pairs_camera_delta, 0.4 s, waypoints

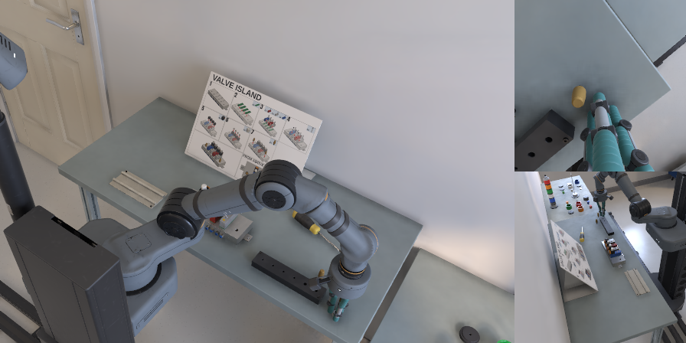R 211 376 1379, -8 72 69, 83 43 -35, 15. Base. Camera 2087, 7 -72 -69

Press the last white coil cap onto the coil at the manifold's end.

position x=-2 y=-31 z=-22 rotation rx=+0.1 ry=-0.3 rz=-0.3 grip=-15 | base forward=+0 left=+0 turn_left=+0.0
